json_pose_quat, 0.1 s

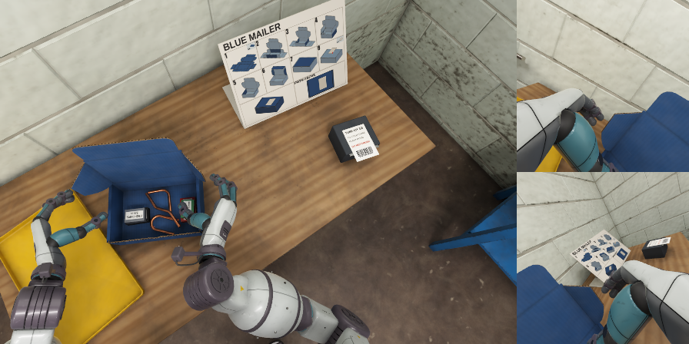R 669 -109 185, 83 26 -50, 30 -95 1, 89, tips 21 4 154, 30 113 155, 6 114 154. L 762 181 184, 51 -70 -50, -81 -59 0, 92, tips 21 -2 154, 29 -115 155, 6 -114 154. Base. Camera 406 -161 978, 30 -13 -94, -41 -91 0
{"right": {"position": [0.669, -0.109, 0.185], "rotation": [0.072, -0.856, -0.133, -0.494], "gripper": 0.089, "thumb": [0.021, 0.004, 0.154], "index": [0.030, 0.113, 0.155], "middle": [0.006, 0.114, 0.154]}, "left": {"position": [0.762, 0.181, 0.184], "rotation": [0.225, 0.773, -0.391, 0.446], "gripper": 0.092, "thumb": [0.021, -0.002, 0.154], "index": [0.029, -0.115, 0.155], "middle": [0.006, -0.114, 0.154]}, "base": [0.000, 0.000, 0.000]}

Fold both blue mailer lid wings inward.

{"right": {"position": [0.680, -0.118, 0.191], "rotation": [0.064, -0.858, -0.118, -0.495], "gripper": 0.078, "thumb": [0.022, 0.009, 0.154], "index": [0.030, 0.109, 0.155], "middle": [0.006, 0.112, 0.155]}, "left": {"position": [0.777, 0.183, 0.191], "rotation": [0.215, 0.780, -0.377, 0.451], "gripper": 0.085, "thumb": [0.021, -0.005, 0.153], "index": [0.029, -0.110, 0.155], "middle": [0.006, -0.109, 0.154]}}
